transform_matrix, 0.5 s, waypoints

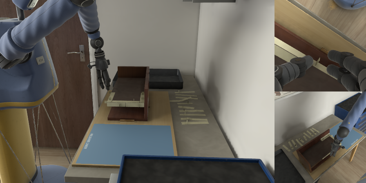R 527 -18 154, 15 0 -99, -49 87 -7, 26, tips 0 -25 176, 15 23 178, -15 24 178. Base. Camera 815 -1463 649, -6 94 -34, 100 7 0
matrix: -0.859 -0.489 0.151 0.527 -0.494 0.869 0.004 -0.018 -0.133 -0.071 -0.989 0.154; gripper: 0.026; thumb: 0.000 -0.025 0.176; index: 0.015 0.023 0.178; middle: -0.015 0.024 0.178
base: 0.000 0.000 0.000

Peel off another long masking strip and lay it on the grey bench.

matrix: -0.859 -0.489 0.151 0.536 -0.494 0.869 0.003 -0.018 -0.133 -0.072 -0.989 0.122; gripper: 0.010; thumb: 0.000 -0.018 0.176; index: 0.015 0.016 0.178; middle: -0.015 0.014 0.178
